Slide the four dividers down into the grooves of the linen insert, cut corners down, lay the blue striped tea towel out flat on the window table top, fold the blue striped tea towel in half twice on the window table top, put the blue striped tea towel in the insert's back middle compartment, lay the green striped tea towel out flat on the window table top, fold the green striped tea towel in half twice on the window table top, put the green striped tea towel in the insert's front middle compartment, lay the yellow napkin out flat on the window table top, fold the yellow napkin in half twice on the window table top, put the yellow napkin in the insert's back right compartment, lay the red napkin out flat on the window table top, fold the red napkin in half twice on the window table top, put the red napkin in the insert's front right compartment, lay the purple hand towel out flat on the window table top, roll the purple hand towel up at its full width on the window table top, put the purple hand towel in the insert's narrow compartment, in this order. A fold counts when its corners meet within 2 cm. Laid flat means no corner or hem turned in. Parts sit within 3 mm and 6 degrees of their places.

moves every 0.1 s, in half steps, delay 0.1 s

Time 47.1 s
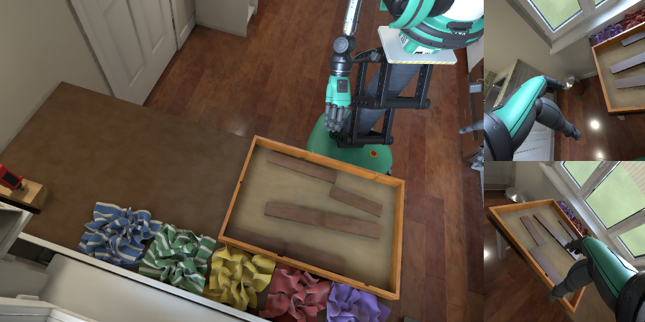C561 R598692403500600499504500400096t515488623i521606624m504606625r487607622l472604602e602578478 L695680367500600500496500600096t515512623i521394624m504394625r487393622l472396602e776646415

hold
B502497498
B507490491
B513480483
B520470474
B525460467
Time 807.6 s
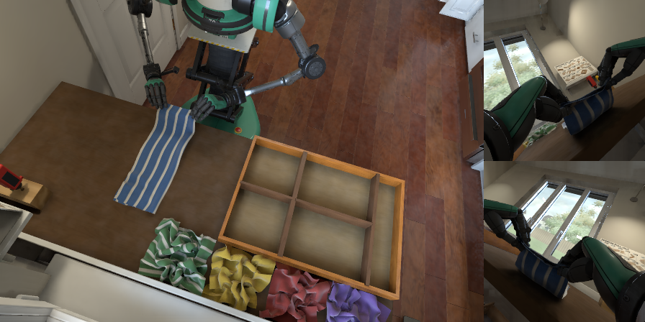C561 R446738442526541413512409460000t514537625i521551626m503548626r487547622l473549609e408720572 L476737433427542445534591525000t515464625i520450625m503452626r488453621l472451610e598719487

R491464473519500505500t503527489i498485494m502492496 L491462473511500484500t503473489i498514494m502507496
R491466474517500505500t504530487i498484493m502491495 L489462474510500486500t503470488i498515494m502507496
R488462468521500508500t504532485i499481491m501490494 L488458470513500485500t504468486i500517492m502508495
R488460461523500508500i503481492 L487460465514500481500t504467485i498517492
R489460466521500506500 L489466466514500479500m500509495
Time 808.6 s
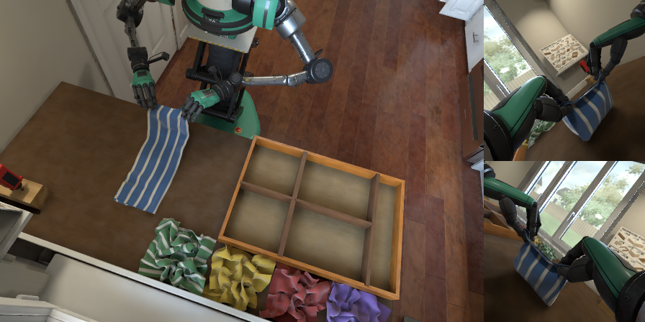C561 R442722428521570432520429433000t516538625i520551626m506549627r487547622l473549609e399720556 L471721419442569457556572541000t516463625i521450626m506452626r488453621l472451610e596705464

hold
Ri498481491
Rt500524490i497485494m502495497 Lt502475490i498515494m498507496
Rt499516494i497489496m502497498 Lt500483494i499510496m498505497
hold
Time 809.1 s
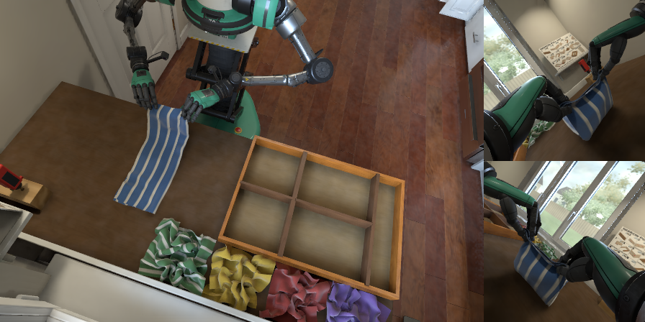C561 R441721428521570432520429432000t517539625i523552626m503546625r487547622l473549609e398720555 L471721419443570457556571541000t517463625i523450626m505452626r488453621l472451610e596705464

L500498500
Rt500519493i498487495 Lt501482494i497512495m501504498
Rt500522491i498486494m500495497 Lt501479492i498514494m501505497
Rt501525490i499484494 Lt502477490i498516493m501506497
Rt501527489i499482493m501494497 Lt502474489i498518493m501507497
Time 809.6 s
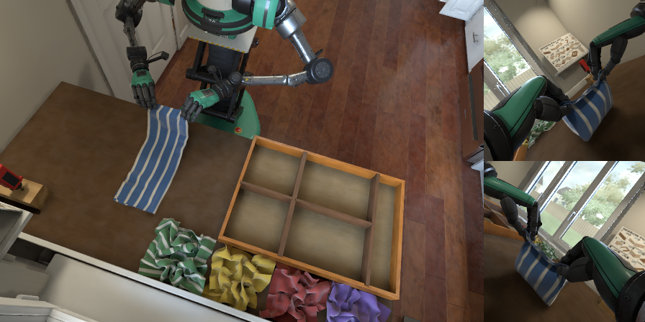C561 R441721428521570432520429433000t517539625i522552626m503546625r487547622l473549609e398720555 L471721419443570457556571541000t516461625i522449626m504453625r488453621l472451610e596705464

Rt500523491i497485494m501495497 Lt501478492i497515494m500506497
R500498500t498516494i494490496m501497498 Lt500485495i499512496m500504498
Rt500518494i497489496m501496498 Lt501483494i501513496m500504498
Rt501520492i499486495m501495498 Lt501480492i500514494m501505497
Rt500516494i498489496m501496498 Lt500484494i500512495m501504498
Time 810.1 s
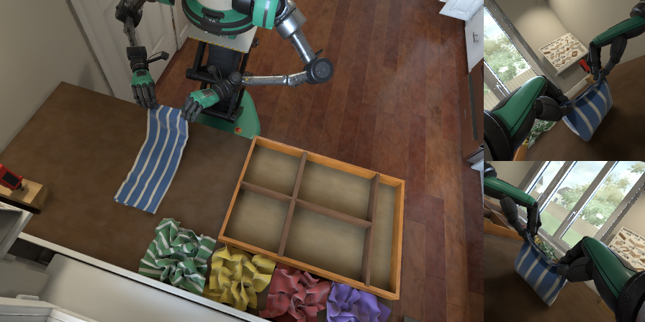C561 R441721428521570432520429433000t517539625i522552626m504547626r487547622l473549609e398720555 L471721419443570457556571541000t517462625i520448626m504453625r488453621l472451610e596705464

hold
hold
hold
B501500500
B506500500
B514500500
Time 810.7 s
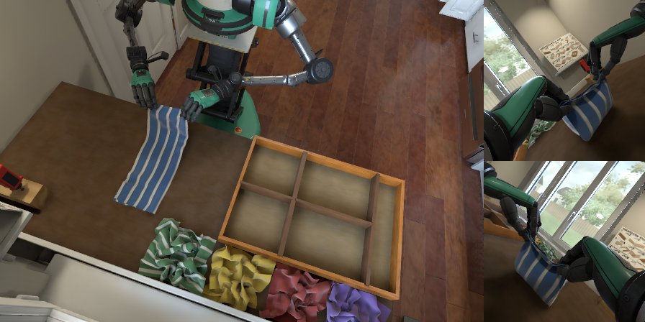C561 R441721428521570432520429433000t516538625i521552626m504547626r487547622l473549609e398720555 L471721419443570457556572541000t518461625i523448626m505453626r488453621l472451610e596705464

B522500500
B528499500
B533499500
B537499499
B541499499
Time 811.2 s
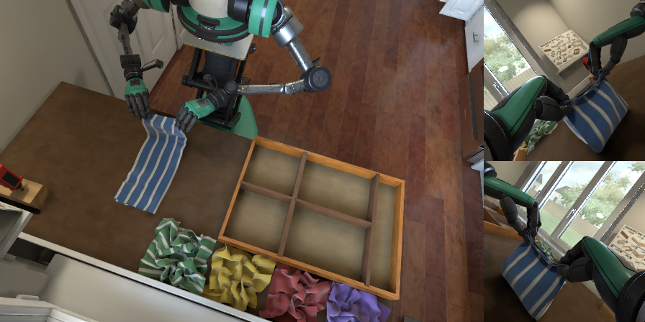C561 R437721415521570432520429433000t516538625i521552626m504547626r487547622l473549609e394720544 L466721406443570457556571541000t518461625i523448626m505453626r488453621l472451610e592705453

B542499500
B542500500
B540500500
B537499500
B531499500
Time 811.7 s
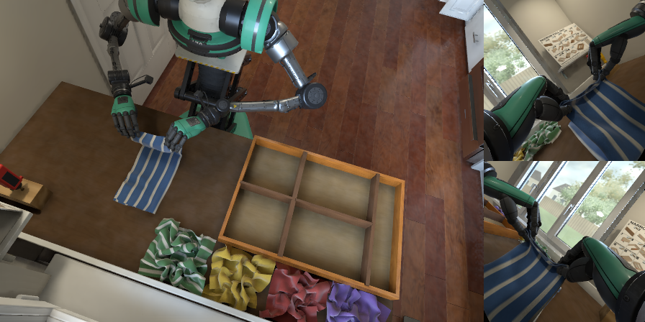C561 R430721395520570432520429432000t516538625i521552626m504547626r487547622l473549609e387720524 L459721386443570458556571541000t518461625i523448626m505453626r488453621l472451610e585705432

B525499499
B518500500
B511500500
hold
hold
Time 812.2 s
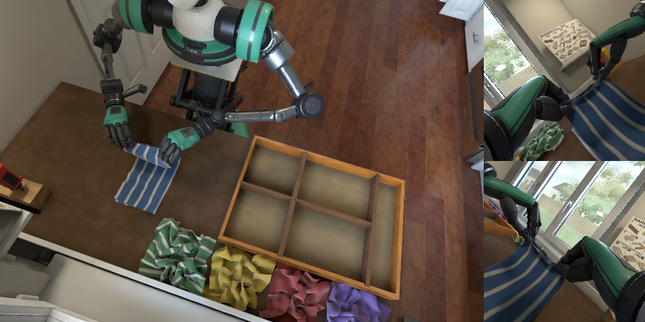C561 R426721385520571432520429432000t516538625i521552626m504547626r487547622l473549609e384720513 L456721376443570458557571541000t518461625i523448626m505453626r488453621l472451610e581704421

hold
hold
hold
hold
hold
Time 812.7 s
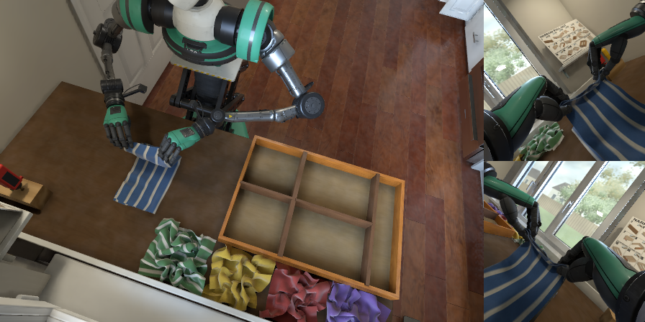C561 R426721386520570432520429432000t516538625i521552626m504547626r487547622l473549609e384720513 L456721376443570458557571541000t518461625i523448626m505453626r488453621l472451610e581705421

R499500498503502497500 L499500496504498501500
R496504491508502494500 L496504491510498501500
R495508482512504489500 L495508482516496501500
R492510477514504487500 L492510477520496502500
R491512474519506485500 L493512473524494503500
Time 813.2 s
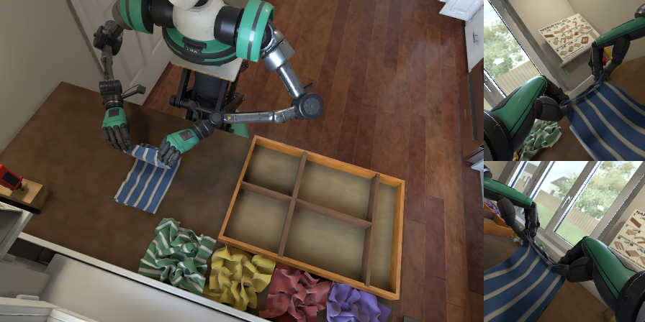C561 R426723383523573436514432428000t516538625i521552626m504547626r487547622l473549609e384721511 L455722374443573462555568548000t518461625i523448626m505453626r488453621l472451610e580704420

R489512472521506483500t500518494i499488496 L492512471527492501500
R489512472522508481500t500516494 L492514469529492502500
R487512471520508481500 L490514468529492502500t499483494i497513495
R488514470522508481500 L492514469529492502500t499485495
R488514470522508481500 L492514469529494502500t499483494
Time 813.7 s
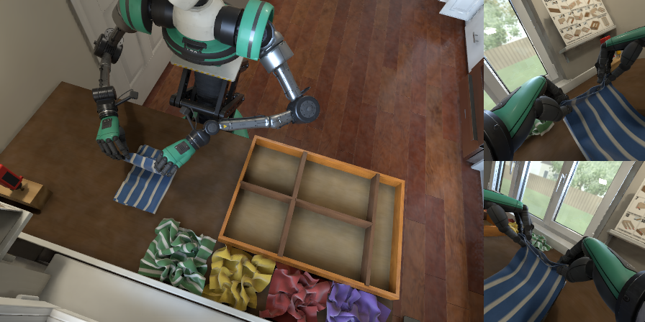C561 R423726376532579448500446416000t517539625i523552626m504547626r487547622l473549609e385723502 L452726367443579477550555567000t518461625i522448626m505453626r488453621l472451610e576703415

R490514470522508481500t500518494 L492514469529494502500
R490514470522508481500t499516495 L492512469529492502500t500480492i498515494m500505497
R490514470522506481500t500518494 L492514469529492500500t500482493i498514494
R488516470521506483500 L490518470529494500500t499485495i499512496m500504498
R486520467523506484500t499516494 L490522470529494500500t500483494i500513495e474482474
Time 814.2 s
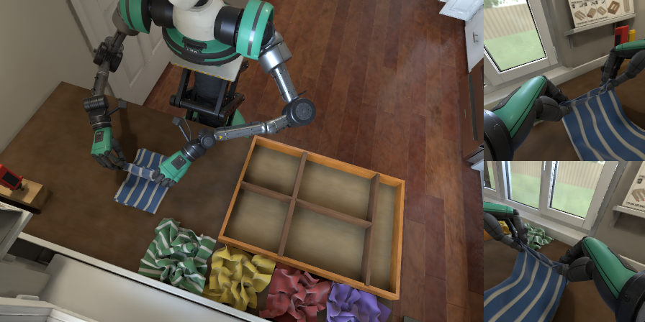C561 R421731369543582463487465407000t517539625i523552626m504548626r487547622l473549609e387724491 L450730359443582495545536582000t517461625i520448626m504453625r488453621l472451610e570701409

R488522468525506486500 L489524472530494498500t500485495
R488526470527504487500t500517493 L490526470528496496500t500482493m500505497
R487530471526502489500t499516494 L490530470529498492500t500479492i497515494m500506497
R489532472528502489500t500519493i497487495m500495497 L490532470527498491500t500481492i497514494m500505497
R489532472527502491500t500522492i497485494m500494497 L489532472527500491500t500479491i496515494
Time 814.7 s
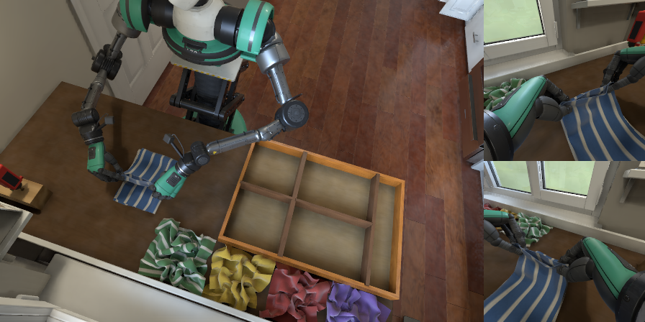C561 R418738362553583480480489403000t517539625i523552626m504547626r487547622l473549609e388722478 L447738352446583515543511590000t517461625i524449626m503454625r488453621l472451610e563697403

R489534472527500491500t501524490i497484493m501493496 L489534472527500491500t500480493i496512495m501504498
R489534474527500493500t501527488i496483493 L489534472528500489500t500478492i496513495
R492530477525500493500t501529486i494483492m501492495 L490530476526500491500t501475490i496515494m501505498
R493524481521500493500t501530485 L493524481521500493500t501473488i496516493m501506497
R494516486514500496500t501527488i494485493m501492496 L498516487514498496500t501475489
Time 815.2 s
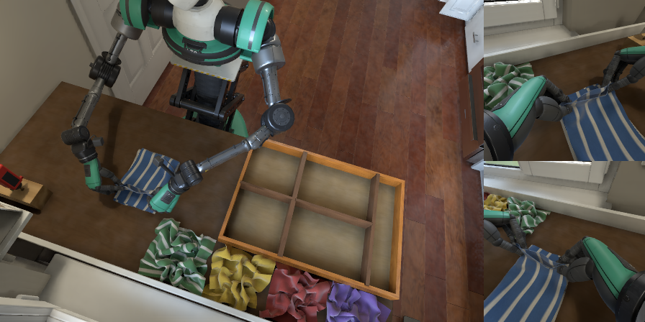C561 R416746356559580500481514403000t516540625i524551626m503547625r487547622l473549609e391718465 L445747346453581536543486589000t517462625i524450626m503454625r488453621l472451610e550696398

R494510490509500498500t502518493i497487495m502495498 L498510491507498496500t500483494i497511496m501503498
Rt502514495i500488496m502496499 L499506496t500484495
hold
L500500500500500500500t500484494
hold
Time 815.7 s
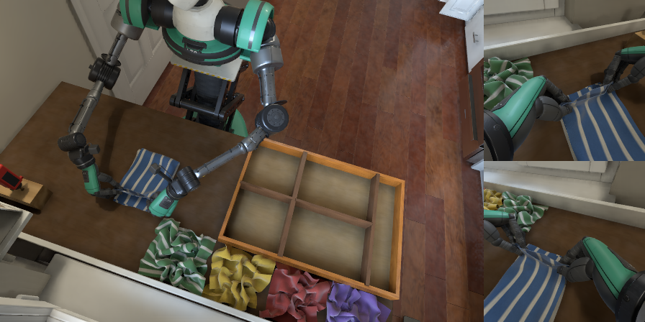C561 R415748354560580505481520404000t517539625i521552626m503547626r487547622l473549609e393715460 L444749344454580539542480589000t517462625i523449626m504454625r488453621l472451610e545696397

Rm501496497
L502500501
hold
R501500498
hold
hold
R500498500
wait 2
R498502499 L499502498
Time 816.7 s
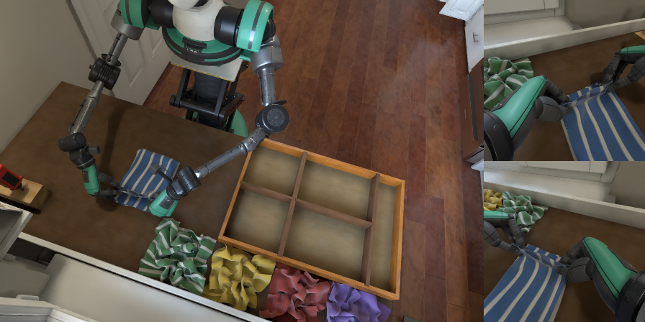C561 R415748354560580504481520404000t517539625i522552626m504548626r487547622l473549609e393715459 L445749344454580539542480589000t517462625i523449626m504454625r488453621l472451610e545696397

R499506498 L497504495
R498510493 L496506491
R498512493502502501500 L497506489
R497510495 L496506491
L498504493
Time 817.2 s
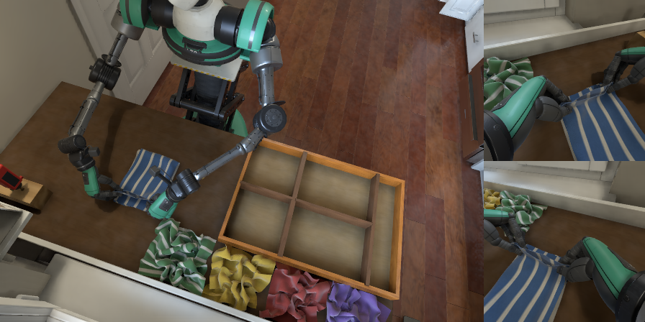C561 R415750353560580505480520404000t517539625i522552626m504548626r487547622l473549609e394715458 L444750343454580540542480589000t517462625i523449626m504454625r488453621l472451610e543696397

R498502499
hold
hold
hold
Rt500513495i499491496m500498498r500502500l499502501 Lt499486495i498508497m500501499r500498501l500498500
Rt499501498i499502500m500508500r500507500l498508501 Lt499498498i499497500m500490501r499489502l498489501
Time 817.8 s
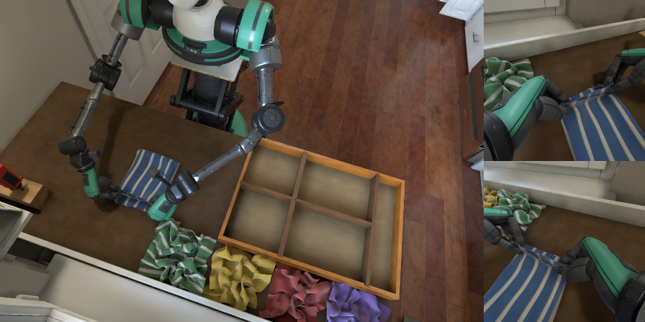C561 R414751352560580505480521404000t517539625i522552626m504548626r487547622l472549609e394715458 L444751342454580539542480589000t517462625i523449626m504454625r488453621l472451610e542697397

Rt498488499i499514499m500518500r499519502l499519501 Lt498511500i499485501m500476503r499477502l499477501
Rt498482500i499517499m500521500r500519500l500521500 Lt499515499i499484499m500474502r500483500l501478499
Ri500515499r501512499l501514499 Lt499515500i499483499m500486499r501492498
Rm500507500r501508499l502507499 Lt500507500i499490499r501493499
Ri500502500l501503499
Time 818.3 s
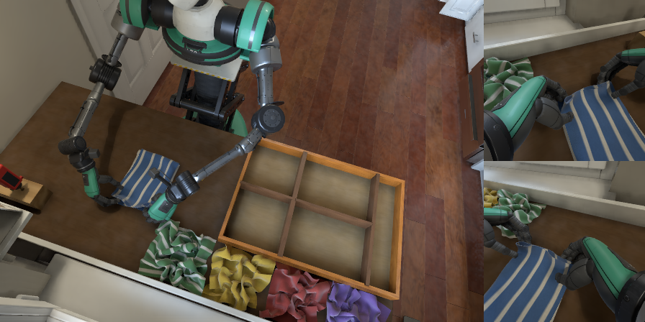C561 R414751352560580505480521404033t515523624i521571625m504570625r488569622l472572610e394715458 L444751342454580539542480589033t515477624i521430626m504429626r488432622l472426609e542697397

Lr500496500
hold
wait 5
R498496499 L502496501502500501500
R494490498 L507492498
R488482497498500499500 L510484494499500502500
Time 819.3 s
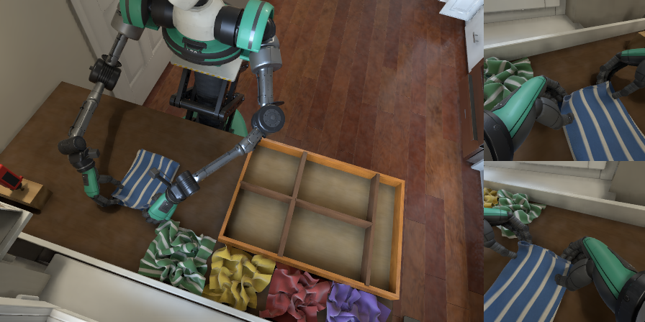C561 R414751352560580505480521404034t515522624i521571625m504571625r488572622l472574609e394715458 L444750342454579540542480588034t515478625i521429625m504429625r488428622l473426609e542697397

R486476498 L510476493
R484470498496498501500 L511472491498500501500
R483468495 L512470487496500501500
R481470495496500501500 L512470487496500501500
R483470495496500501500 L512468487496500501500
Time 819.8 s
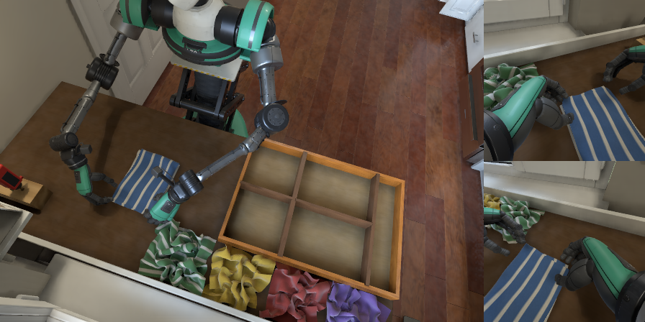C561 R410744351560580503481518404034t515522624i521571625m504571625r488572622l472574609e392712457 L447743339453580538542483589034t515478625i521429625m504429625r488428622l472426609e546694397

R483470495495500503500 L512468487495500503500e514482496
R482468497495500503500 L512468487495500503500
R484474499496500501500 L512474489
R488480499496500501500 L509480492498500501500
R494488498 L504486493
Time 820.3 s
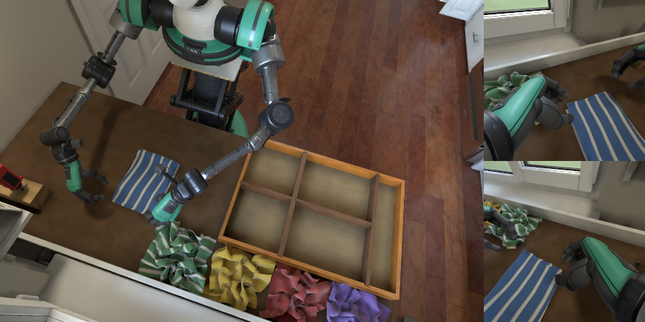C561 R405737350559581499480513403034t515522624i521571625m504571625r488572622l472574609e390710457 L450736336452580535542486590034t515478625i521429625m504429625r488428622l472426609e548691396

R498494499
L500498500
hold
hold
R495496509499500504500 L498502501495502496500
R491492516498498508500 L496504501491504495500
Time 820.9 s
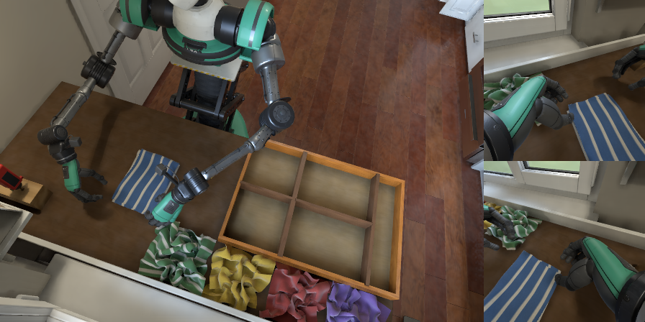C561 R405736350558581499480513403034t515522624i521571625m504571625r488572622l472574609e389710457 L450736335452580535542487590034t515478625i521429625m504429625r488428622l472426609e549691396

R487488525497498512500 L490504499487508494500
R483486531496498515500 L488506499483510493500
R479482538493496519500 L484508498478512490500
R478480542492494521500 L484508498476514489500
R478478542494496521500 L482508497474514489500
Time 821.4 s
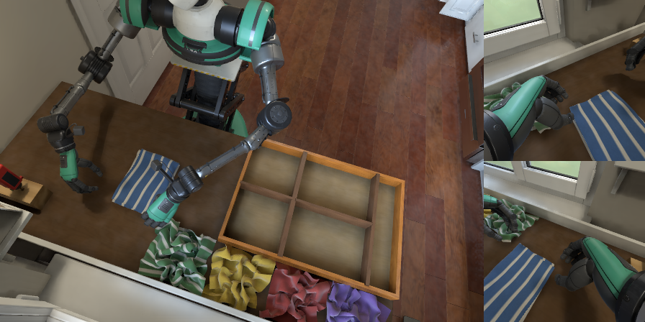C561 R400733357547588496481506402034t515522624i521571625m504571625r488572622l472574609e385711464 L447738334460588526549497587034t515478625i521429625m504429625r488428622l472426609e546690395

R478480542494496521500 L482510497474512489500
R478482542494496521500 L480512498474512489500
R476482541494494521500 L480512498476514489500
R475480543494494521500 L482512499477514487500
R477480545494496521500 L484510498475514487500
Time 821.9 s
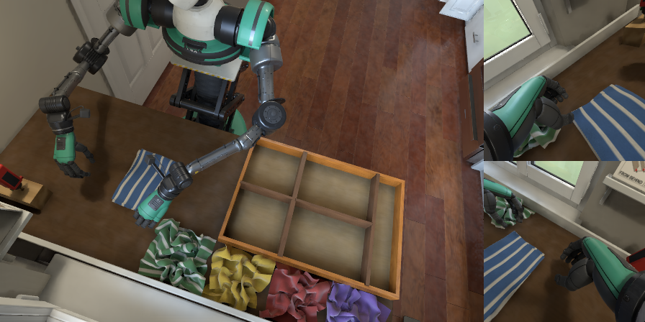C561 R393728368529595492485496401034t515522624i521571625m504571625r488572622l472574609e378711475 L443741333472595510560510579034t515478625i521429625m504429625r488428622l472426609e542690395

R477480545492496523500 L482510499474514489500
R477480545492496523500 L482512499474514489500
R477480545494494521500 L482518499474514489500
R477480543494496521500 L484524499476512489500
R481484538495496519500 L490534499485508494500
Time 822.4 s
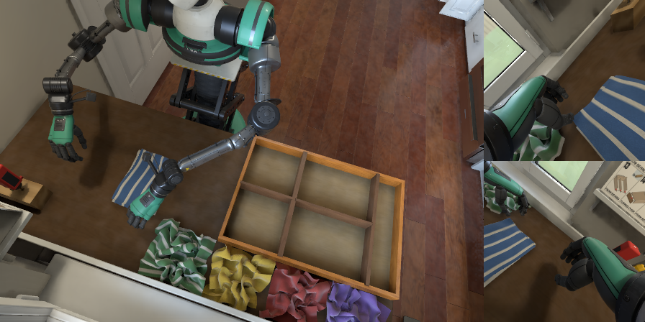C561 R386723380510598486490487401034t515522624i521571625m504571625r488572622l472574609e372708488 L438745332483598490571519568034t515478625i521429625m504429625r488428622l472426609e538690395

R485488531496496515500 L494538498492504498500
R490490522497498512500 L498534499
R494492515498498508500 L500526500e494504500
R496496507
hold
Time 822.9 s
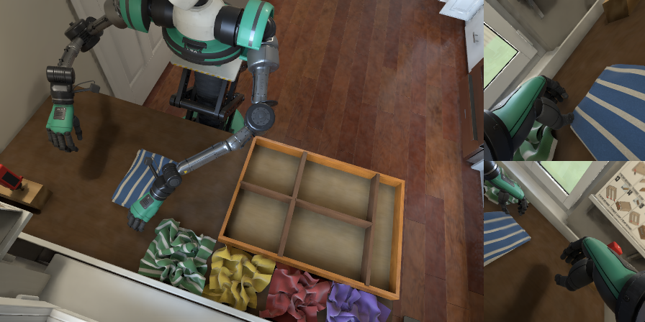C561 R383721386499598482494482402034t515522624i521571625m504571625r488572622l472574609e368704497 L437753331484598486573521565034t515478625i521429625m504429625r488428622l472426609e535693396

hold
hold
L502502501
L504504501
L508504502
L509502505t500501500
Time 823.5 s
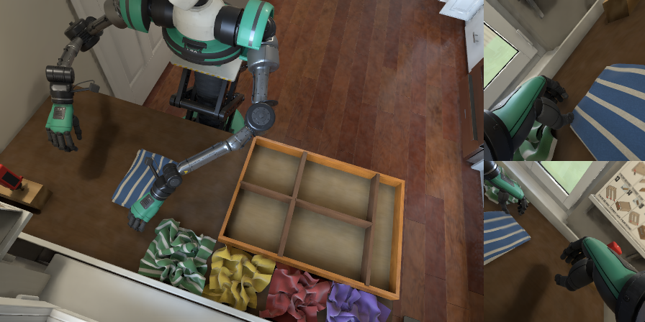C561 R383721386499598482494482402034t515522624i521571625m504571625r488572622l472574609e368704497 L438753332484598486573521565032t515476624i521429625m504429625r488428622l472426609e535693395

L511502505
L511500505t499503500
Lt499504500
L506500502
hold
